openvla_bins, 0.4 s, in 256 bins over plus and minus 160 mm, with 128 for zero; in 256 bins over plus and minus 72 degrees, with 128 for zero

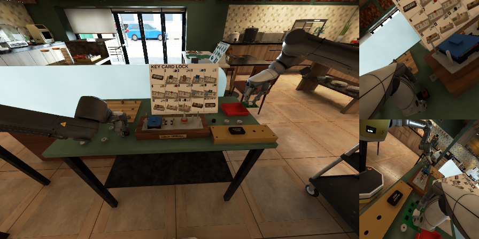R 343 -88 578, 0 78 63, -100 3 -3, 7, tips 16 35 134, 17 66 135, 7 48 70, -11 45 62. L -280 61 609, 0 79 61, 5 61 -79, 21, tips 14 -25 134, 16 -75 135, 7 -48 71, -11 -45 64. Base. Camera 443, 0 -79 -62

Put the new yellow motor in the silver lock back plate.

128 128 128 128 128 128 0 128 128 128 128 128 128 128 128 128 128 128 128 119 79 109 128 128 128 49 128 128 128 128 128 128 128 128 131 128 129 131 128 128 128
